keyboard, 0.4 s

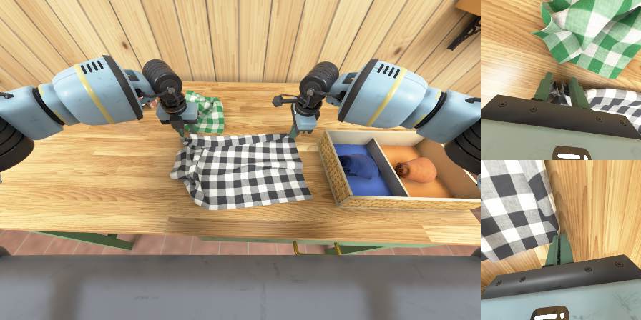R 190 417 407, 0 99 14, 0 -14 99, 2. L -186 412 407, 0 99 14, 100 0 2, 34. Base. Head 0 55. Camera 1242, 0 82 57, 100 0 0

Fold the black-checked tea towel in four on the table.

R> x2 L> a4 r27 s1 k2 q16 l2
